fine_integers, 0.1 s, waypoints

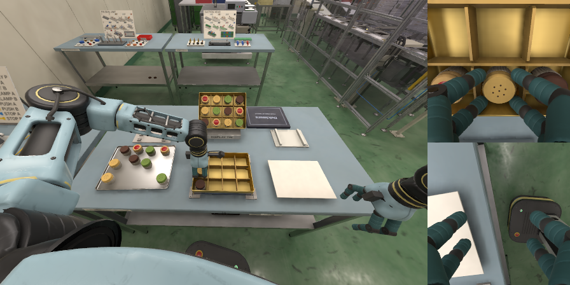R 347 -362 972, 0 0 -100, -100 -8 0, 70, tips 19 -43 131, 19 43 131, -19 43 131, -19 -43 131. L 403 147 890, 0 0 -100, -97 -23 0, 27, tips 19 21 130, 19 -22 131, -19 -21 131, -19 21 131. Base. Head 15 50. Camera 127 19 1428, 62 17 -77, 26 -97 0
34655,-36234,97250,-23127,21248,19,6969,1857,-4320,13119,1857,4269,13107,-1857,4269,13107,-1857,-4263,13108,40304,14660,89012,24669,-19434,-10,2680,1937,2108,13046,1857,-2192,13094,-1857,-2121,13100,-1857,2115,13110,0,0,0,2594,8717

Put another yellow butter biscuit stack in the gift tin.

34637,-36171,97279,-23125,21281,-36,6929,1856,-4307,13042,1857,4263,13060,-1857,4264,13060,-1857,-4259,13062,40276,14662,89178,24671,-19436,-11,2769,1939,2124,13043,1857,-2245,13094,-1857,-2267,13100,-1857,2303,13110,22,3,2,2543,8727
